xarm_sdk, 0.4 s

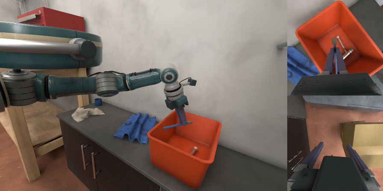R 294 23 117, 0 0 -100, 0 -100 0, 80. L 379 603 166, 22 38 -90, 86 -50 0, 8. Camera 508 107 433, -53 79 -31, 82 57 5
right.set_servo_cartesian([294.2, 23.3, 117.3, 180.0, 0.0, 0.0])
right.set_gripper_position(850)
left.set_servo_cartesian([379.1, 602.9, 165.6, 179.8, -26.0, 59.9])
left.set_gripper_position(83)

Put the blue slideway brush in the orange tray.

right.set_servo_cartesian([294.0, 23.4, 117.2, 180.0, 0.0, 0.0])
left.set_servo_cartesian([384.7, 601.8, 102.1, 179.8, -25.9, 60.0])
left.set_gripper_position(5)
